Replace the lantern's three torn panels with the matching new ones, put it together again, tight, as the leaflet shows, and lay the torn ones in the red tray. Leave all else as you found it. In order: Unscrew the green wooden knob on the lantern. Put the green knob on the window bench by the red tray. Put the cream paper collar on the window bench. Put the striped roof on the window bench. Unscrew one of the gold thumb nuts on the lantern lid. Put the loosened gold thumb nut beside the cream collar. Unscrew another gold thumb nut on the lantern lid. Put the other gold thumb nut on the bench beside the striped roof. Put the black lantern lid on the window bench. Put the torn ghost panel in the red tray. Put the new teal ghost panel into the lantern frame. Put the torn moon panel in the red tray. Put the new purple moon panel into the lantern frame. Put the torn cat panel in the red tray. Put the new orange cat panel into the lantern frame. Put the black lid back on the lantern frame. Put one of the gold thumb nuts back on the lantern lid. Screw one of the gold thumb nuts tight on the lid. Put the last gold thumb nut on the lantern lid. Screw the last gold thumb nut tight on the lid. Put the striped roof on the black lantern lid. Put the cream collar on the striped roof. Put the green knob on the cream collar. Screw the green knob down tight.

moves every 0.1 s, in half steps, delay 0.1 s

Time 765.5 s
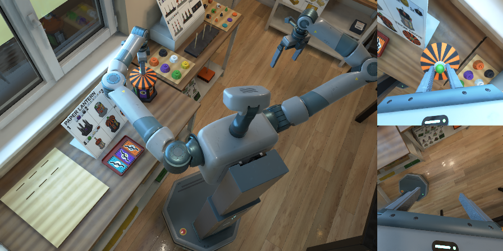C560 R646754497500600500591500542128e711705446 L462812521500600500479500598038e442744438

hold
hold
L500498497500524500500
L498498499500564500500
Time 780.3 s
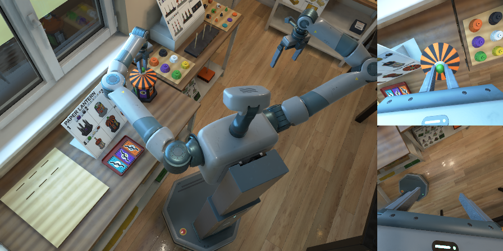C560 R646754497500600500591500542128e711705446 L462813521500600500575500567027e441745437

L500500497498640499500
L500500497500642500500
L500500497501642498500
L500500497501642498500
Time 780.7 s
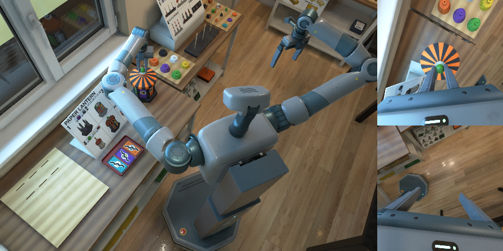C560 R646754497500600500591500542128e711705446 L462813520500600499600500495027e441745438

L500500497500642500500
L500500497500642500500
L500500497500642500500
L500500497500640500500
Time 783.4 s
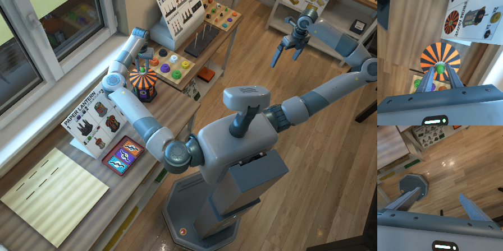C560 R646754497500600500591500542128e711705446 L462814521500600500401500511040e441747438

L498492496500464500500
L498494496500430500500
L498496496500404500500e505496504
L498498496500392500500
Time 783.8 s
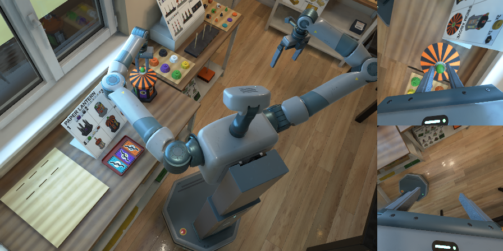C560 R646754497500600500591500542128e711705446 L462813521500600500400500495040e441746438

L498498499500390500500
L498500499501388498500
L500500497501388498500
L500498497500392500500
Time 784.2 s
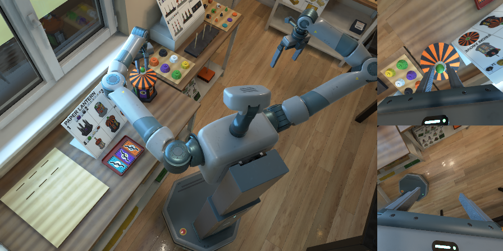C560 R646754497500600500591500542128e711705446 L462813521500600500421500439040e442745438

L498498496500422500500
L500498497500456500500
hold
L500498497
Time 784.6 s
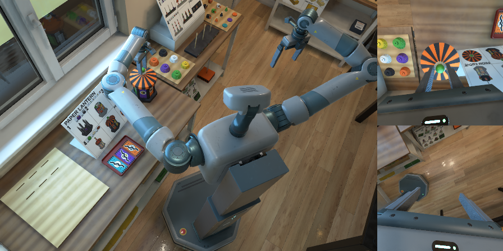C560 R646754497500600500591500542128e711705446 L462813521500600500458500409040e441746438

hold
L500498497500500500460
hold
hold
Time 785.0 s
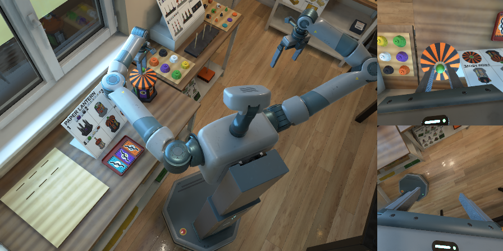C560 R646754497500600500591500542128e711705446 L462813521500600500460500408028e441746438

hold
L500498497500508500500
L500498497500546500500
L500498497500592500500
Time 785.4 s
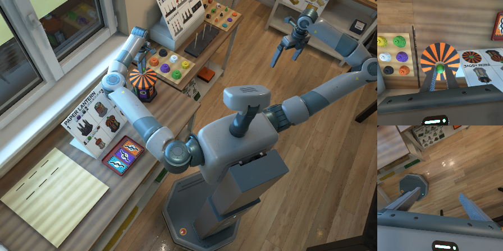C560 R646754497500600500591500542128e711705446 L462813521500600500458500409027e442746438

L500498497500628500500
L500498497500644500500
L500498497500650500500
L500500497501644498500
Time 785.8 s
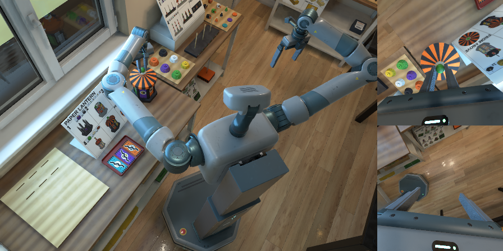C560 R646754497500600500591500542128e711705446 L462813521500600500411500454028e442746438

L500500497501606498500
L500500497500560500500
L498498496500526500500
hold
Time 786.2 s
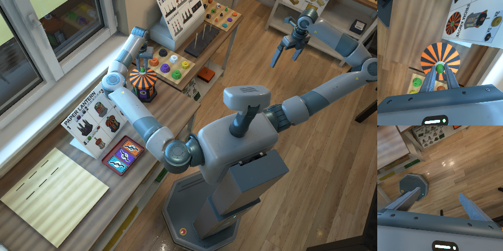C560 R646754497500600500591500542128e711705446 L462813521500600500400500507027e441746438

hold
hold
hold
L500498497500502500515
L500498497500502500513
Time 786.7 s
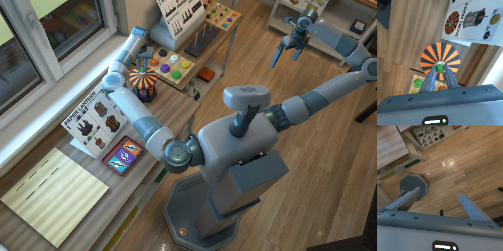C560 R646754497500600500591500542128e711705446 L462813521500600500400500509027e442746438

hold
hold
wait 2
L498466493500490500500
L497436485500480500530
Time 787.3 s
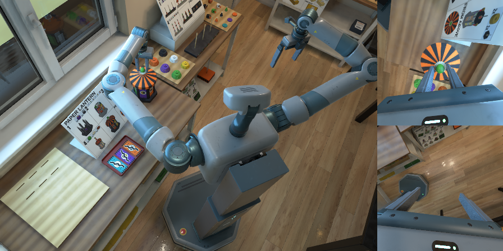C560 R646754497500600500591500542128e711705446 L462813521500600500400500510040e442746438

L489416457502476501500
L480418425500476500540
L469434400500470500522
L461450385501462498524e422474410
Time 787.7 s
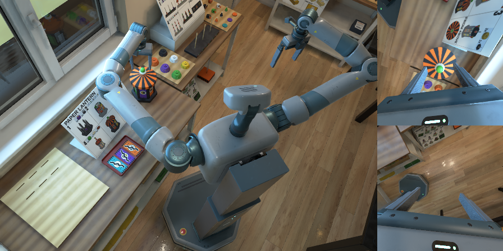C560 R646754497500600500591500542128e711705446 L460801514499600500400499497093e437740434

L461464380500454497500e424480404
L459472378498450499514
L461476383498450499500
L463478389498454499506
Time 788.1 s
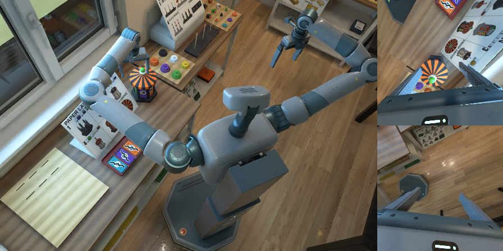C560 R646754497500600500591500542128e711705446 L454795496500600501404500472123e424736418

L469482407498462499500
L476486430498472499500
L485492456498482499500
hold
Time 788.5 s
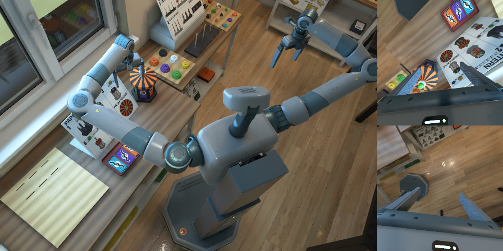C560 R646754497500600500591500542128e711705446 L449792482500600501412500453128e416735404

hold
L500498494
hold
hold
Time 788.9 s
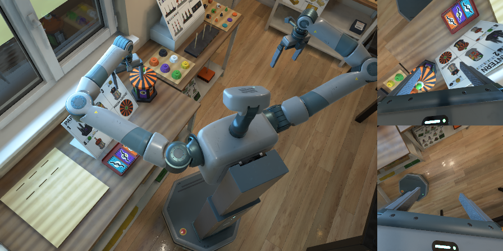C560 R646754497500600500591500542128e711705446 L448792480500600501413500451128e415735402

hold
hold
hold
hold
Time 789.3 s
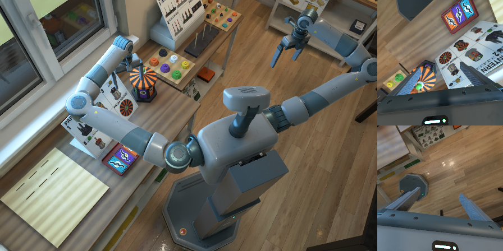C560 R646754497500600500591500542128e711705446 L448792480500600501413500451128e415735402

hold
hold
hold
hold
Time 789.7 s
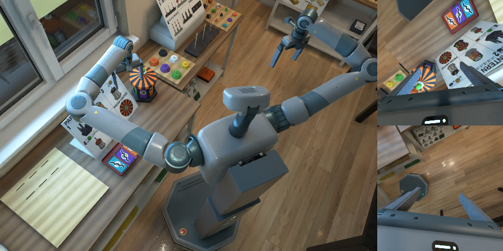C560 R646754497500600500591500542128e711705446 L448792480500600501413500451128e415735402

done
